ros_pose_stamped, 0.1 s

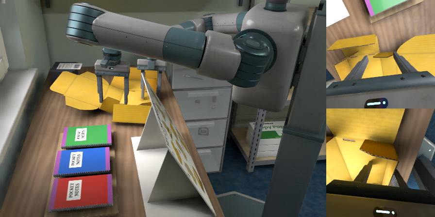R 534 -98 798, -14 35 -93, -93 -37 0, 59. L 600 98 853, 2 0 -100, 92 40 2, 90. Base. Camera -84 1063 1492, 37 -78 -50, -90 -44 3
right_pose: {position: {x: 0.5335, y: -0.0978, z: 0.7980}, orientation: {x: -0.813, y: 0.549, z: 0.159, w: 0.108}}
right_gripper: {position: 0.0587}
left_pose: {position: {x: 0.5995, y: 0.0982, z: 0.8533}, orientation: {x: 0.549, y: 0.836, z: 0.007, w: 0.009}}
left_gripper: {position: 0.0902}
base: {forward: 0.0000, left: 0.0000, turn_left: 0.000}

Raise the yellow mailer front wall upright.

right_pose: {position: {x: 0.5316, y: -0.0979, z: 0.7822}, orientation: {x: -0.811, y: 0.552, z: 0.169, w: 0.090}}
right_gripper: {position: 0.0599}
left_pose: {position: {x: 0.5693, y: 0.0841, z: 0.8669}, orientation: {x: 0.550, y: 0.835, z: 0.000, w: 0.002}}
left_gripper: {position: 0.0823}
base: {forward: -0.0001, left: 0.0000, turn_left: 0.000}
